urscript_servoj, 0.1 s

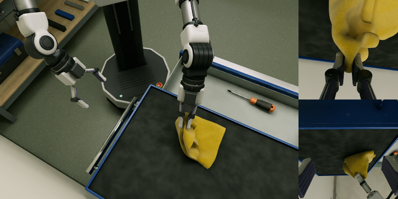R joints 142 8 95 41 -33 -87, 660 -211 1117, 38 42 -83, -74 67 0, 96. L joints 113 -13 38 21 -42 -27, 833 40 1081, 49 -28 -83, 49 87 0, 10. Torso joints 700. Camera 1087 -117 1766, -47 9 -88, 28 96 -5
servoj([2.4870, 0.1398, 1.6559, 0.7195, -0.5727, -1.5115]) # right
rq_move(0) # right
servoj([1.9659, -0.2320, 0.6719, 0.3681, -0.7285, -0.4782]) # left
rq_move(229) # left
set_torso([0.700])

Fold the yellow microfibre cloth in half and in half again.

servoj([2.4871, 0.1403, 1.6561, 0.7200, -0.5730, -1.5123]) # right
servoj([1.9328, -0.2747, 0.6667, 0.3702, -0.6802, -0.4542]) # left
rq_move(239) # left
